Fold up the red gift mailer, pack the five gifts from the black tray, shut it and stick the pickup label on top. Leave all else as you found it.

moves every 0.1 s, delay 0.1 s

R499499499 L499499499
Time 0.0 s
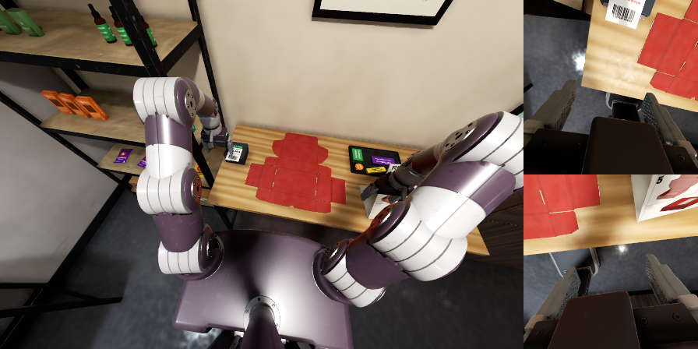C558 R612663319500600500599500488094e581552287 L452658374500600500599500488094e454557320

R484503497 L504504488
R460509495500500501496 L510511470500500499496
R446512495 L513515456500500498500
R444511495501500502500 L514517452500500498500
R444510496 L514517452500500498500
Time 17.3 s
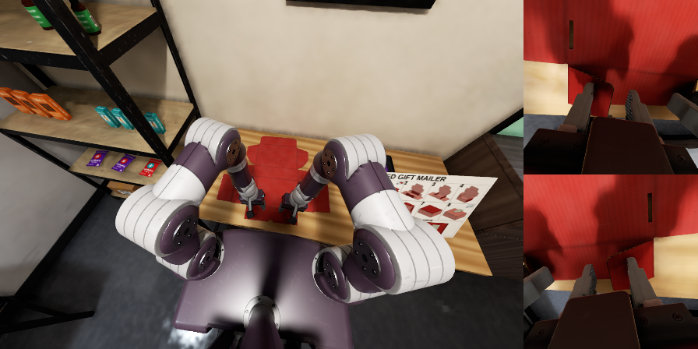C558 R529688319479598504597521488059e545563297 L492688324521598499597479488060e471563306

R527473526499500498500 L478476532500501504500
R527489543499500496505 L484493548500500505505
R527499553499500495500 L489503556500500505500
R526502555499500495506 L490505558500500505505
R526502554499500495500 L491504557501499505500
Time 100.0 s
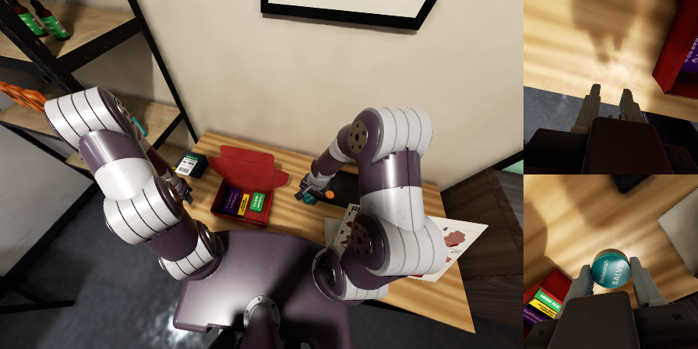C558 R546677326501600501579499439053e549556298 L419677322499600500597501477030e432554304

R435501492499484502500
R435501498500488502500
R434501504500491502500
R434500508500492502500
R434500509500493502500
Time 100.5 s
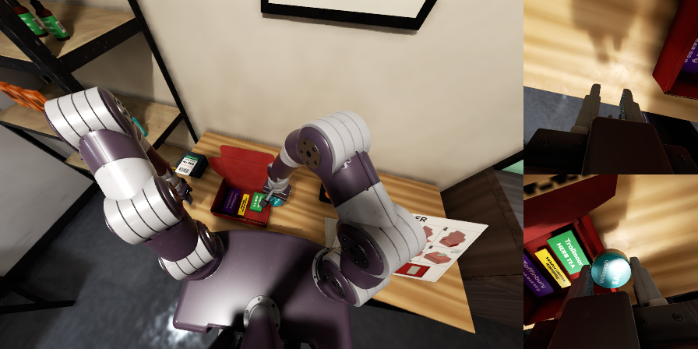C558 R507678325501600500593499462053e524559297 L419677322499600500597501477030e432554304

R433500509500493501500
R434500508500493501500
R435500507500493502500
R435501508500494502500
R438501509500494502500
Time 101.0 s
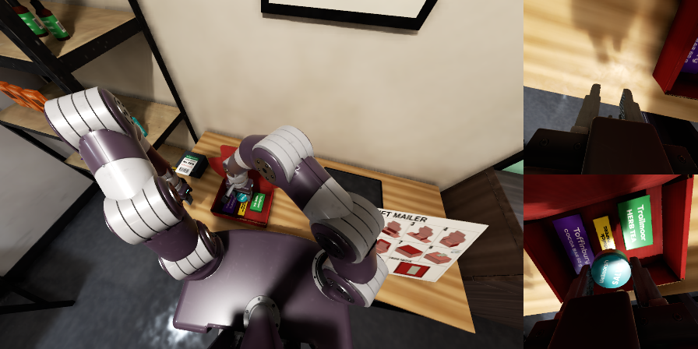C558 R475678329501600500596499473053e509567297 L419677322499600500597501477030e432554304

R461501505
R486500501501498501500
hold
hold
hold
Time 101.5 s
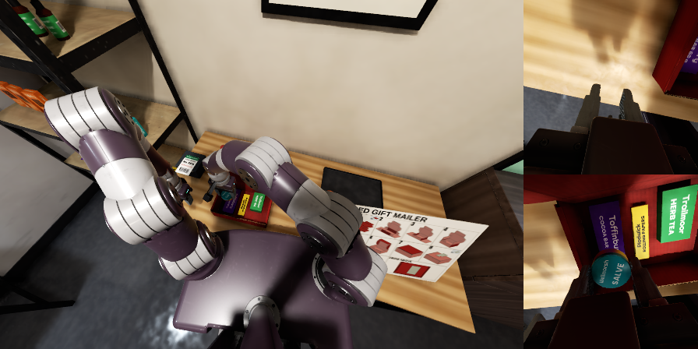C558 R462679331500600500597500477053e501575298 L420677322499600500597501477030e432553304

hold
R500522501
R501544502
R501548502
R500538501501500501514
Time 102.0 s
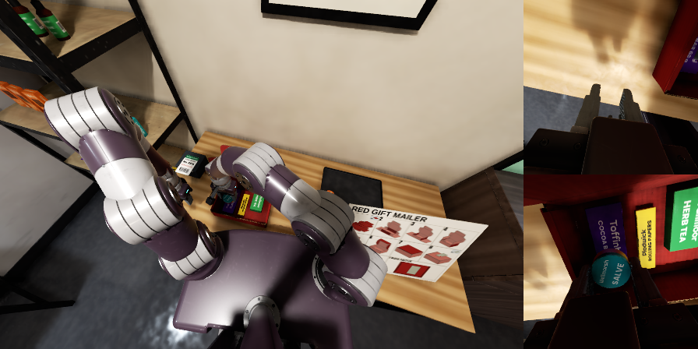C558 R462691332501600499597499477053e498582300 L420677322499600500597501477030e432554304

R500521500501500501507
hold
R501500499
hold
hold
hold
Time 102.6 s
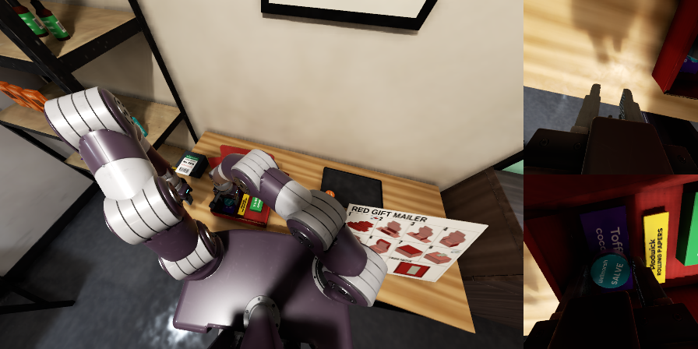C558 R461699332500600500597500477060e496589302 L420677322500600500597501477030e432554304

hold
R501473498
R503448497
R517446495
R534460493
R548476492
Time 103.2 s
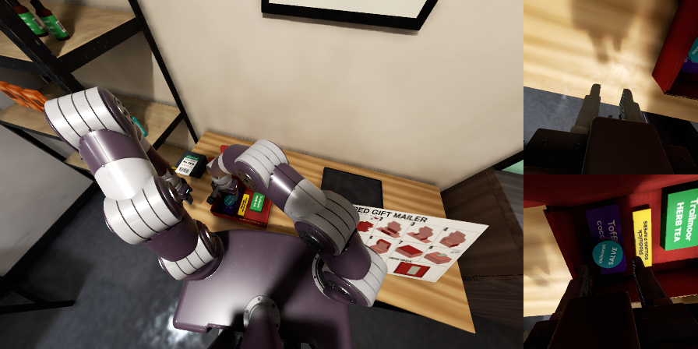C558 R464683332500600501597501477060e501576299 L420677322500600500597500477030e432554304

R558490492
R563498489
R564500487
R564501488
R564501489499500499503
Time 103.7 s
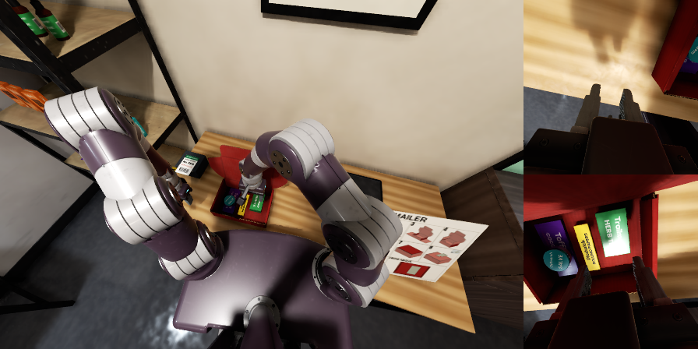C558 R494677327499600501597501477060e518562296 L419677322500600500597500477030e432554304

R563500489
R562500490500500499495
R563499494
R564497499
R563497507
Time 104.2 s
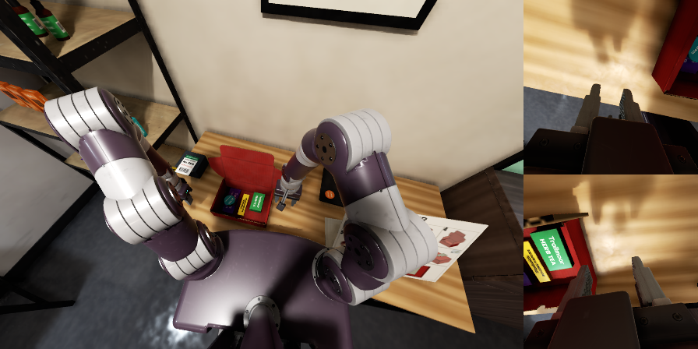C558 R530677323498600500597502478057e541556297 L419677322500600500597500477030e432554304

R561498515500500498497
R559500521500500498507
R558502524
R557504525
R556508525
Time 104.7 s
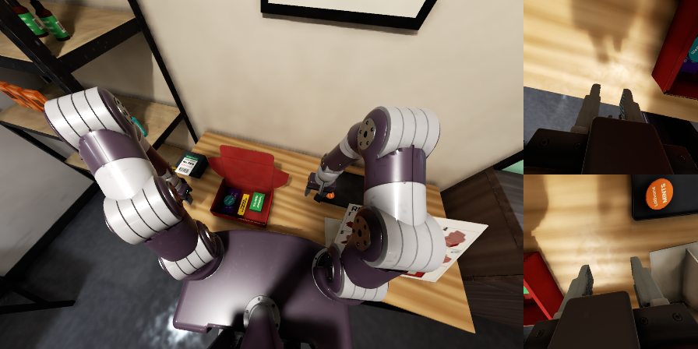C558 R562678333498600500597502478054e560559303 L419677322500600500597501477030e432554304

R551521522
R543531517500500498503
R526522509
R510507503501500499496
R502500499
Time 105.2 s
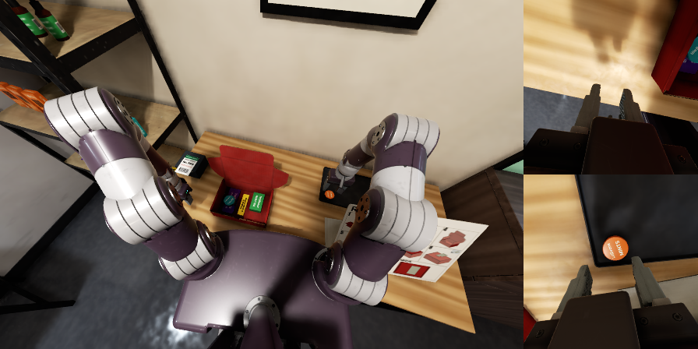C558 R582688342499600499597501478057e570570310 L419677322499600500597501477030e431554303

hold
hold
hold
hold
hold
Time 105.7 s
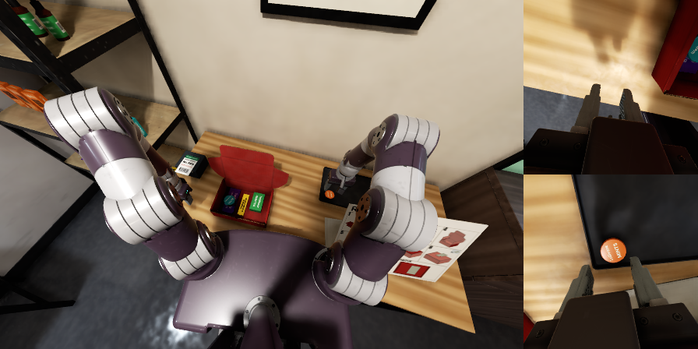C558 R582688343500600500597500478053e571570310 L419677322499600500597501477030e431554303

R503515501500500500503
R505531502
R504534502500500500494
R502527501
R500517499
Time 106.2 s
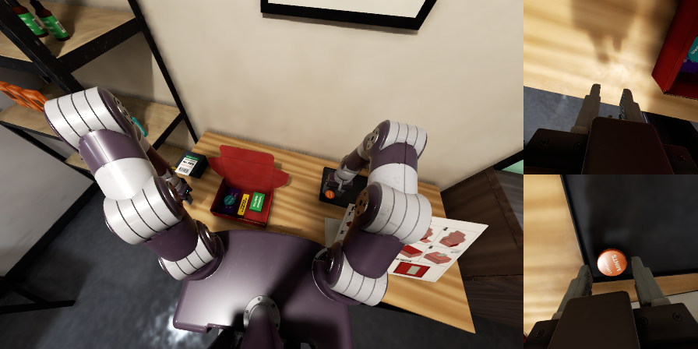C558 R583698344500600499597500478055e573579315 L419677322499600500597501477030e431554303

R499509498
R500504499
hold
hold
R500500500501500500487
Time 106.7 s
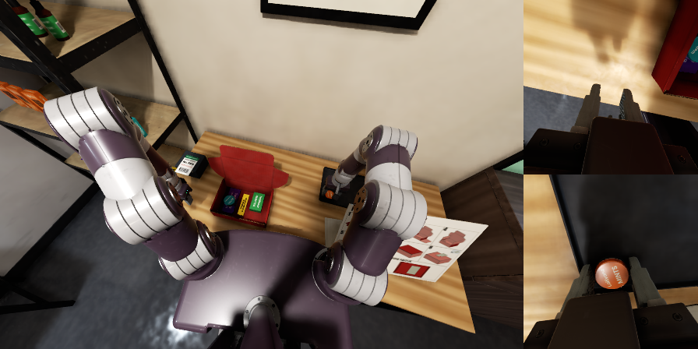C558 R584704344500600500597500478051e574583317 L419677322499600500597501477030e431554303

hold
hold
hold
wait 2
R499472499
R497446498
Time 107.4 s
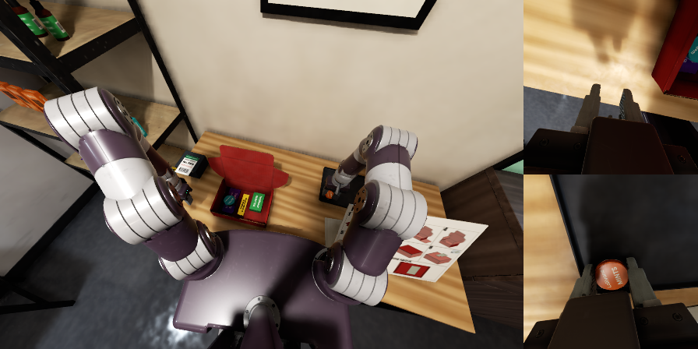C558 R584704344500600500597500478044e574583317 L419677322499600500597501477030e431554303

R491439493499500500500
R483447487
R469467480
R456486473
R449496469e472484489 Le500500499
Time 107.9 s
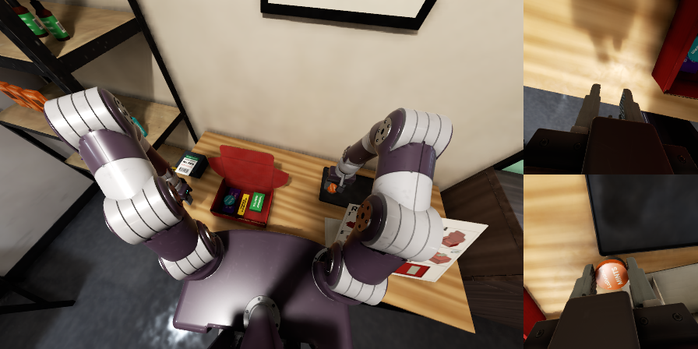C558 R576679339501600500597500478044e565562305 L419677322499600500597501477030e431554304

R448498467
R447500465
R445503463
R442503468
R439503474
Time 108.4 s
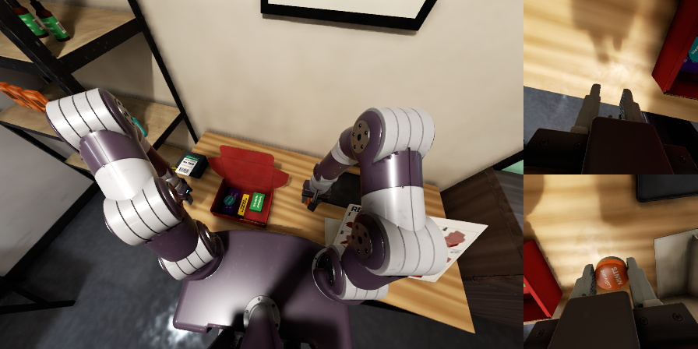C558 R548679321501600500597499478044e548556298 L419678322499600500597501477030e432554304

R438502483
R437501492
R437500499
R437499503
R438500506
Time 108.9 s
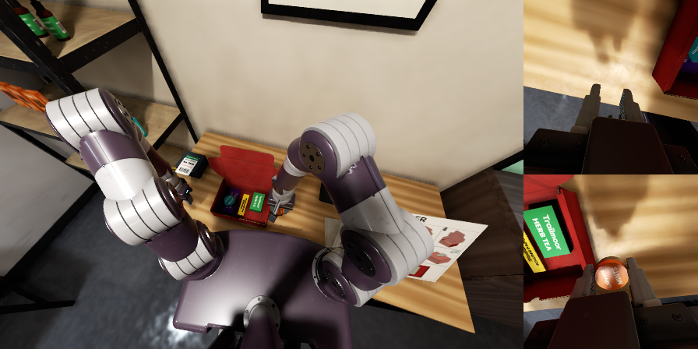C558 R515680315502600500597498478044e527557294 L419678322499600500597501477030e432554304

R442502508
R464501505
R487500501
hold
hold
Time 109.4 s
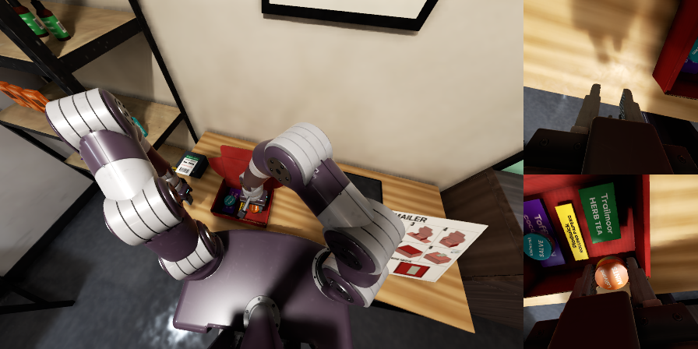C558 R492681317500600500597500478044e515562293 L420678322500600500597501477030e433554303

hold
hold
R500525499
R500550499
R499556500
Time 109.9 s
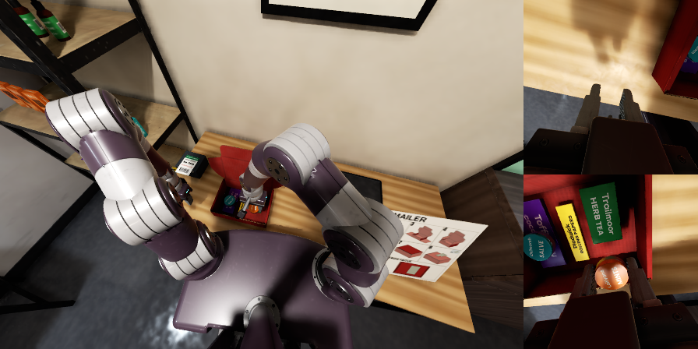C557 R492688317501600499597499478044e510570298 L419677322499600501597501477030e432554304

R499547500501500501514
R500528499501500501507
hold
hold
R500499499
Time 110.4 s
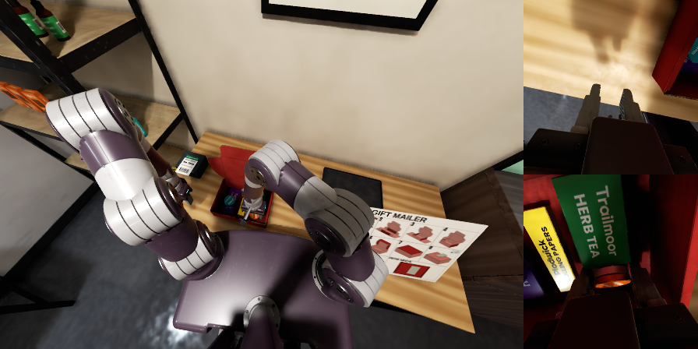C558 R491705317500600499597500478051e506581301 L419678322499600500597501477030e432554303

hold
hold
hold
hold
R502481498
R503462498
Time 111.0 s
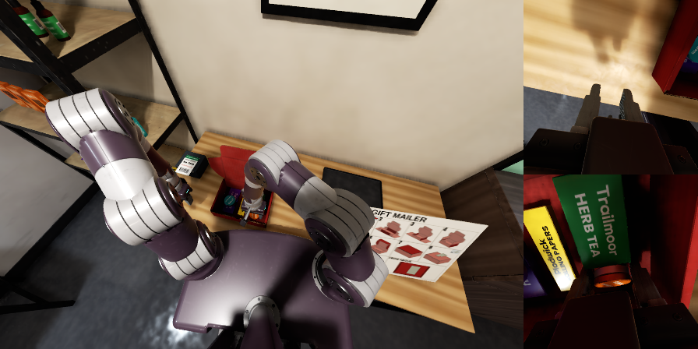C558 R491704317500600500597500478051e506581301 L419678322500600500597501477030e432554303

R502455498
R501455498
R504456497
R507459496
R506474497
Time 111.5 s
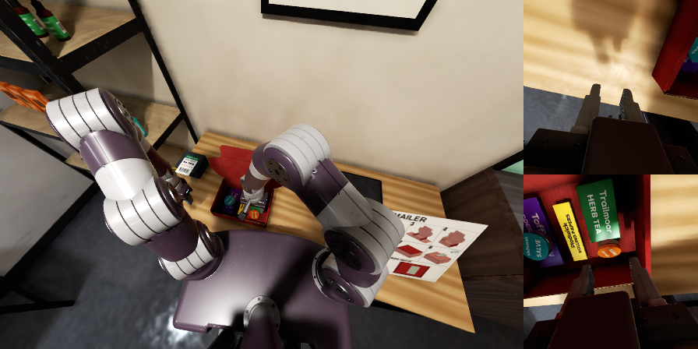C558 R493678316499600500597501478051e516560291 L419678322500600500597500477030e432554304

hold
hold
hold
R501499499
B495505498
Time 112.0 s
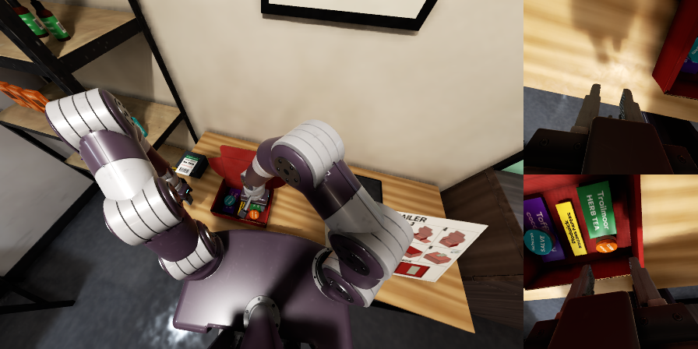C558 R493676316500600500597500478051e517558290 L419678322500600500597501477030e432554303

B487513495
B478522492
B470529490
B463536487
R499499498 B459541485
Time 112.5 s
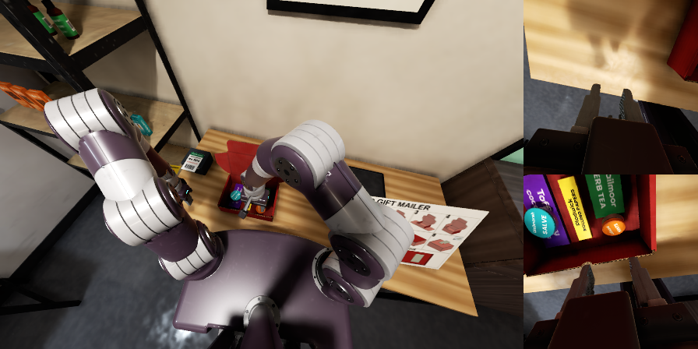C558 R493676315500600500597500478051e519558291 L419677322499600500597501477030e433554304

B456544484
B455545484
B457543485
B461539486
B466534488
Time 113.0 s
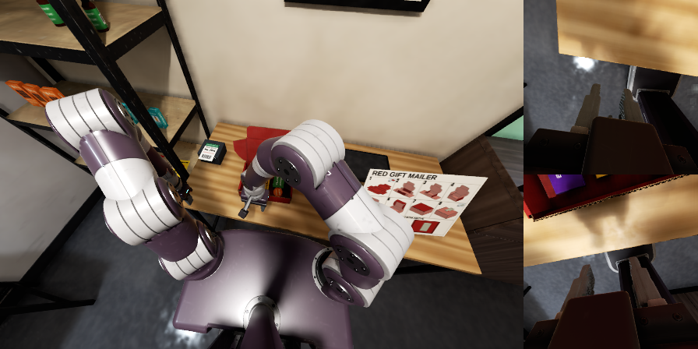C557 R494676316500600500597500478051e518558291 L420678323500600501597500477030e433554304

B473527490
B481519493
B490509497
hold
hold
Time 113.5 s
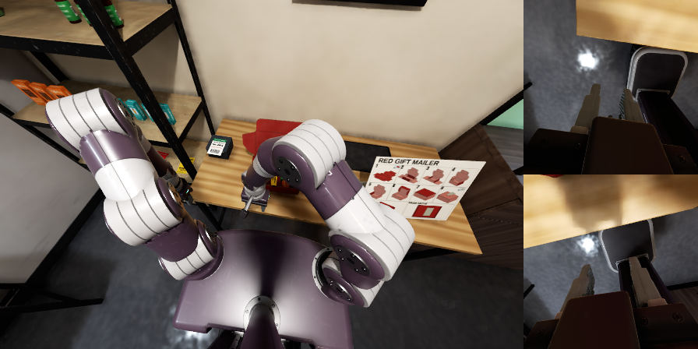C557 R494676316500600500597500478051e519558292 L420678323500600501597500477030e434554305

hold
hold
hold
hold
hold
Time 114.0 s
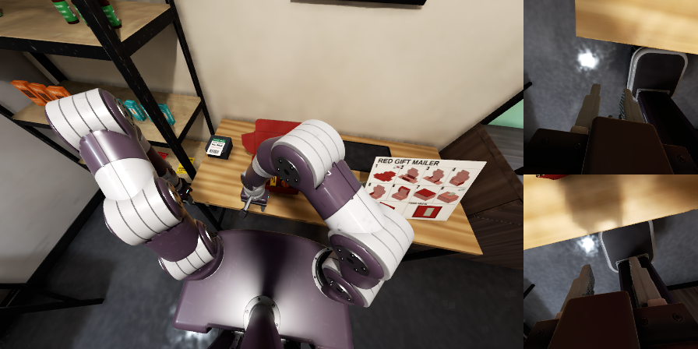C558 R493676316500600500597500478051e518558291 L419678322500600500597500477030e432554304

hold
hold
R503499502500500500504
R513500515500499500500
R525502530500497500500
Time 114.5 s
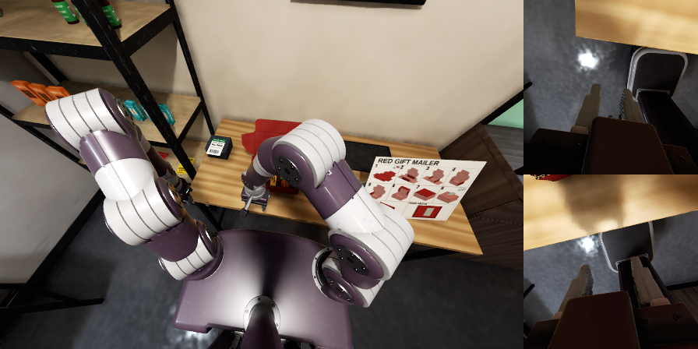C557 R496676319500600500598500478055e519558292 L419678322500600500597501477030e432554304

R533502536500497500500
R535500538501497500500
R536501537501497500500
R537503537501497499500
R537505536501497499500
